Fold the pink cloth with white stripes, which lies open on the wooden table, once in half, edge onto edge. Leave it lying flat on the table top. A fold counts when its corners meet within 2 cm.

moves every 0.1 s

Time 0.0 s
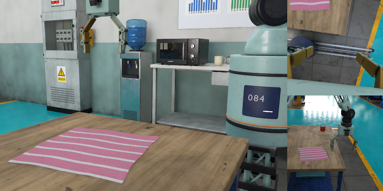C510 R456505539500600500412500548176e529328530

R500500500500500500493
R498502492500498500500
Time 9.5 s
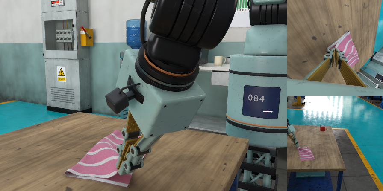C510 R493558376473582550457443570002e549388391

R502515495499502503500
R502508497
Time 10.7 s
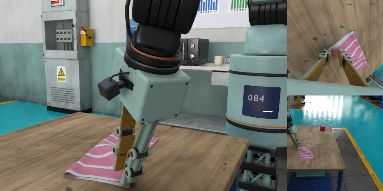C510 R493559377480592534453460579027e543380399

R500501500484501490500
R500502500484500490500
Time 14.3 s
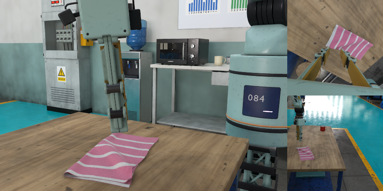C510 R488534384509599513498487599045e534358426

R484513514500518502486
R485514513500518502500
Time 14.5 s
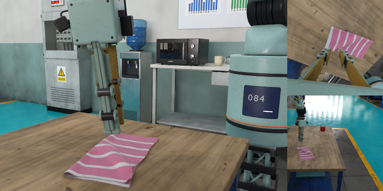C510 R485536387509599512511487599034e530360427

R486515512500518503485
R487515511501518503500
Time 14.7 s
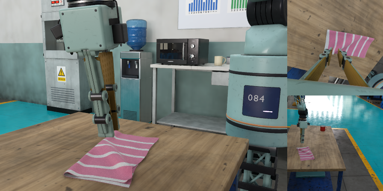C510 R482540389509599511525487596021e527362429

R488516511501518502493
R489518509501518502500
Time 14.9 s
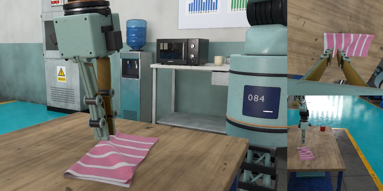C510 R479543391510599511537486592018e524364429

R490518509500518502500
R492518507500518502500
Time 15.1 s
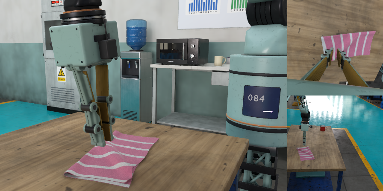C510 R477547393510599509550487586018e521367430

R492519507501518502500
R494521505501518502500
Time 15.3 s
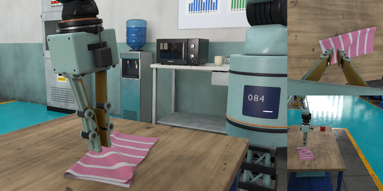C510 R476551394511599509561486578018e519369430

R495520504501518502500
R497518502501517502500
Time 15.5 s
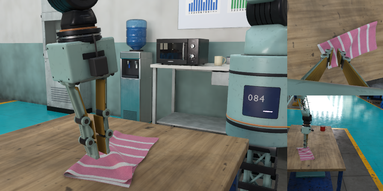C510 R475555395511599509571486569018e516372430

R499518501501514502500
R500515501500508501500
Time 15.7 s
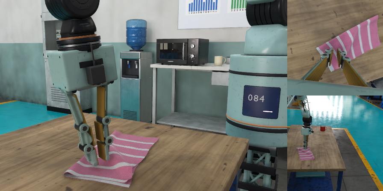C510 R475559395511599509577486562018e515375429

R500511500500503501500
R499506500
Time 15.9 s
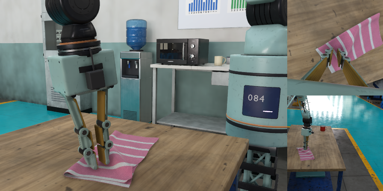C510 R474561395511599508578487561017e514377428

hold
hold
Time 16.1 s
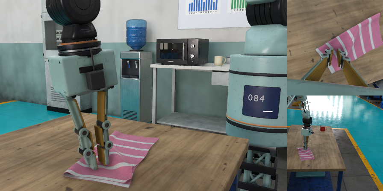C510 R474561395510599508578487561017e514377428

hold
R504501502499500501522
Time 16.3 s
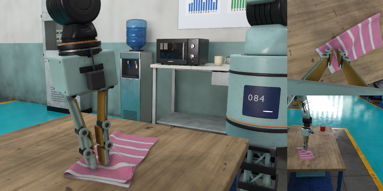C510 R474561395510599508578487561017e514377428

R507501505498500503537
R509501507497500503500
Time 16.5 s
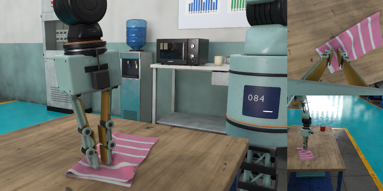C510 R476561397507600506578490562024e515375429

R508500506498500502540
R507501505499500501539
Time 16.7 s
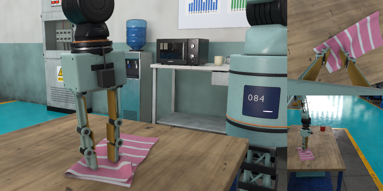C510 R478561398506600505578492562052e516373430

R507502505499500501538
R507502506
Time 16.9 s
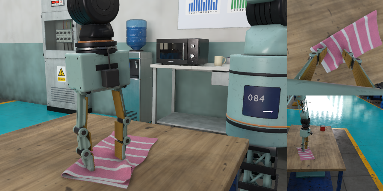C510 R479561399505600503579494562080e517372430

R507502506500500500523
R507502505
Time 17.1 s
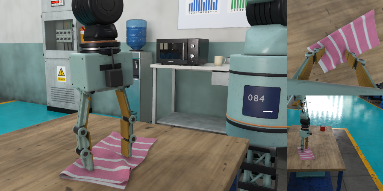C510 R481561400504600503579494562097e517371431

R507502505500499500513
R508503506
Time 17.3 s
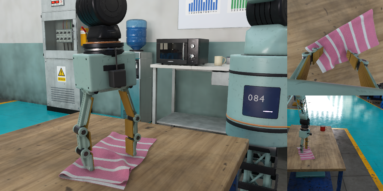C510 R482562401504600503578495562106e517370431

R507502505500500500500
R505498504
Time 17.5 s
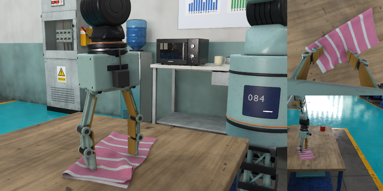C510 R483562402503600502578496562105e518370431

R502491502501500499504
R500477500
